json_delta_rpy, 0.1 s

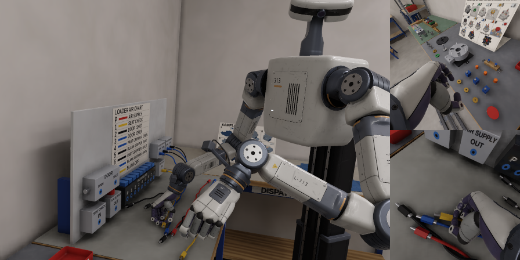R 418 -288 -2, -1 44 -90, 81 -52 -26, 0, tips 17 35 106, 20 48 106, 7 44 71, -9 40 62, -21 39 56. L 523 198 228, 20 -29 -93, -82 -57 0, 18, tips 17 -24 106, 17 -70 107, 6 -44 74, -10 -40 66, -22 -39 60. Base. Camera 804 788 574, -41 -90 -16, -91 41 7

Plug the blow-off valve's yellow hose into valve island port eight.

{"right": {"position": {"x": -0.3, "y": 0.2, "z": 8.1}, "index": {"index_x": 0.6, "index_y": -1.5, "index_z": -0.7}, "ring": {"ring_x": 0.0, "ring_y": 0.0, "ring_z": -1.5}, "little": {"little_x": -0.2, "little_y": 0.1, "little_z": -1.2}}}
